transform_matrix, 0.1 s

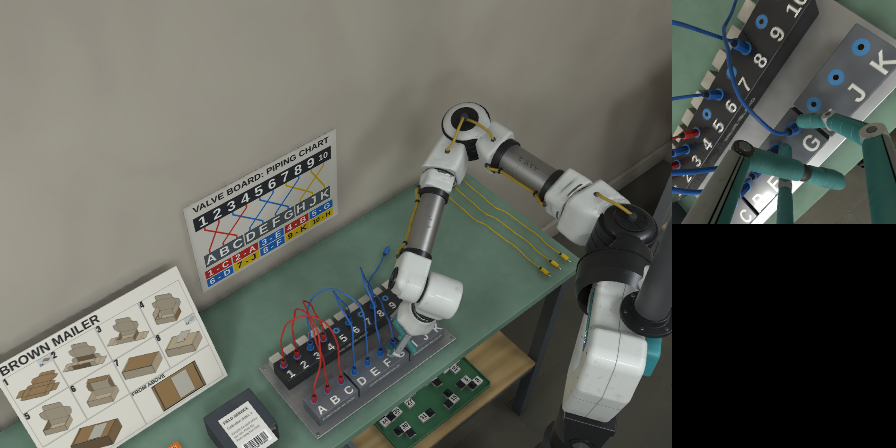R 429 -128 82, 35 -17 -92, -82 41 -39, 52, tips 0 54 154, 19 11 200, -18 12 200. Base. Camera 201 843 1565, 23 -63 -74, -94 -33 -2
matrix: -0.446 -0.823 0.352 0.429 -0.895 0.411 -0.173 -0.128 -0.002 -0.392 -0.920 0.082; gripper: 0.052; thumb: 0.000 0.054 0.154; index: 0.019 0.011 0.200; middle: -0.018 0.012 0.200
base: 0.000 0.000 0.000

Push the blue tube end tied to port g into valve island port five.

matrix: -0.446 -0.823 0.352 0.429 -0.895 0.411 -0.174 -0.128 -0.002 -0.392 -0.920 0.082; gripper: 0.049; index: 0.017 0.010 0.200; middle: -0.017 0.010 0.199
